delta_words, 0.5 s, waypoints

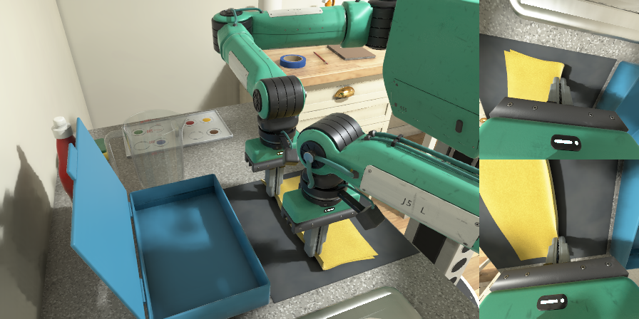R 63 465 564, -1 100 1, -94 -1 -34, 2. L 119 465 405, -1 100 -1, -94 -1 -34, 2. Base. Camera 485, -1 57 82, 100 2 0

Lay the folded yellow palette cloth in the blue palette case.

R left 27 up 108 near 11 tipleft 1 open 3 L left 25 up 107 near 10 tipleft 1 open 3 B500500500
